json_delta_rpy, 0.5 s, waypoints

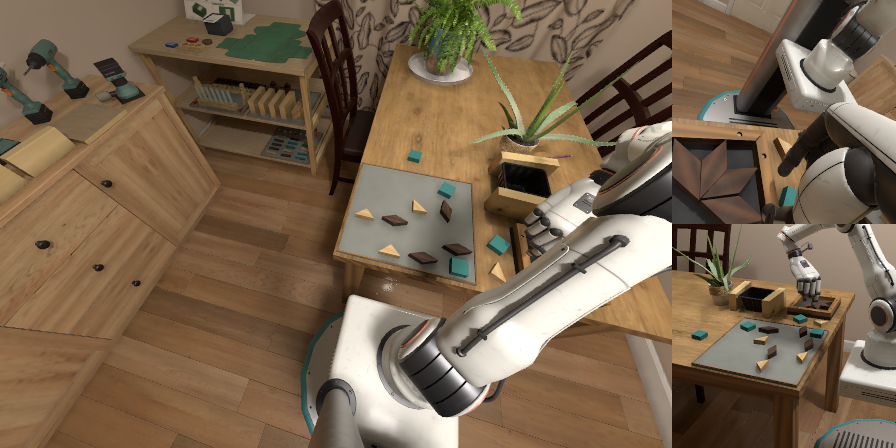R 441 -297 83, 1 -1 -100, -82 57 -1, 22, tips 21 36 176, 22 97 178, 9 61 99, -14 57 86, -31 57 78. Base. Camera 7 173 669, 50 14 -85, 27 -96 0

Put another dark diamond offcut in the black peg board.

{"arm": {"position": {"x": -52.0, "y": 182.7, "z": 3.4}, "rotation": {"roll": 0.7, "pitch": 0.6, "yaw": 33.8}, "grip": 0.17, "thumb": {"thumb_x": 0.1, "thumb_y": -0.6, "thumb_z": 0.0}, "index": {"index_x": -1.0, "index_y": 0.2, "index_z": 0.0}, "middle": {"middle_x": -0.2, "middle_y": 1.2, "middle_z": 6.1}, "ring": {"ring_x": 0.0, "ring_y": 0.1, "ring_z": 6.4}, "little": {"little_x": 1.4, "little_y": -0.9, "little_z": 5.8}}}
